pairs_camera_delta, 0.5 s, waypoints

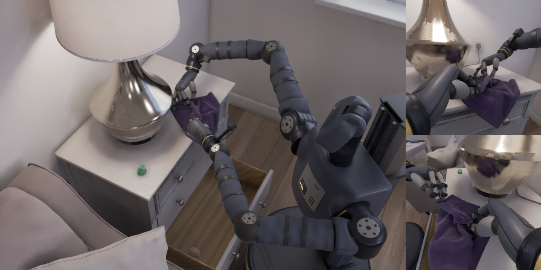R -48 -126 1771, 27 91 31, -85 38 -37, 0, tips 18 44 123, 26 53 127, 5 44 123, -13 114 120, -26 63 109. L -14 -48 1670, 1 -20 98, 80 59 11, 0, tips 14 -42 126, 25 -48 125, 6 -52 128, -10 -43 56, -22 -42 51. Camera 2007, 1 -66 -75

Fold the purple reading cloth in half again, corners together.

R: position x=-2 y=+7 z=+4 rotation rx=+0.9 ry=+3.2 rz=+0.4 thumb thumb_x=+1 thumb_y=+28 thumb_z=-15 index index_x=-8 index_y=-20 index_z=-9 middle middle_x=-1 middle_y=-10 middle_z=-7 ring ring_x=-2 ring_y=+0 ring_z=-1 little little_x=-1 little_y=-5 little_z=+0 | L: position x=-2 y=+1 z=+1 rotation rx=-0.1 ry=+0.1 rz=-0.1 thumb thumb_x=+6 thumb_y=-38 thumb_z=-19 index index_x=-8 index_y=+17 index_z=-9 middle middle_x=-2 middle_y=+22 middle_z=-13 ring ring_x=-1 ring_y=+1 ring_z=+0 little little_x=+1 little_y=+1 little_z=+0
